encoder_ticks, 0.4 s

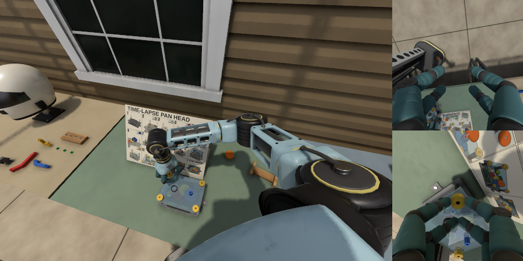R joints 60 29 -83 98 -110 90 -32, 398 -75 89, -13 -2 -99, 18 -98 0, 18, tips 18 -17 130, 19 17 130, -19 7 127, -19 -5 127. L joints 96 120 -68 126 -75 113 44, 236 472 371, 0 0 -100, 82 57 0, 40, tips 19 28 131, 19 -28 131, -19 -28 131, -19 27 131. Torso joints 797. Base. Head -30 48. Camera 121 -38 675, 58 -34 -74, -50 -87 0
2735,2376,1100,3167,792,3070,1688,18,18,-17,130,19,17,130,-19,7,127,-19,-5,127,3139,3411,1278,3484,1190,3338,2547,40,19,28,131,19,-28,131,-19,-28,131,-19,27,131,797,0,0,2048,1707,2594

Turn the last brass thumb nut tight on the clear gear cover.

2662,2382,1183,3186,742,3044,2330,3,18,-6,126,19,-2,123,-19,0,124,-19,2,123,3139,3412,1277,3483,1189,3337,2545,40,19,28,131,19,-28,131,-19,-28,131,-19,29,131,797,0,0,2048,1707,2594
